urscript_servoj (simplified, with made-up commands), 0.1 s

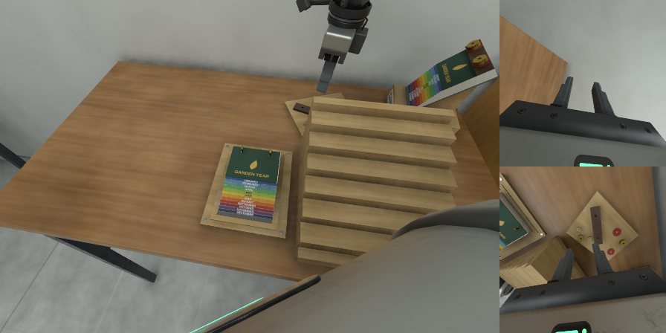R joints 110 63 -115 93 -80 82 -16, 458 -358 140, 0 3 -100, 69 -72 -2, 36. L joints 110 66 -134 116 164 39 -154, 568 278 194, 96 -15 -23, 23 -4 97, 36. Torso joints 487. Base. Head -23 55. Camera 107 -28 449, 53 -22 -82, -39 -92 0
right: servoj([1.9122, 1.1038, -1.9998, 1.6305, -1.4025, 1.4247, -0.2824])
right: rq_move(171)
left: servoj([1.9160, 1.1475, -2.3396, 2.0278, 2.8566, 0.6868, -2.6879])
left: rq_move(171)
set_torso([0.487])
set_base([0.000, 0.000, 0.0000])
set_head([-0.3982, 0.9584])

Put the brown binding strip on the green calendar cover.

right: servoj([1.8211, 1.0516, -2.0588, 1.5440, -1.4304, 1.2977, -0.2862])
left: servoj([1.9172, 1.1480, -2.3396, 2.0276, 2.8572, 0.6858, -2.6883])
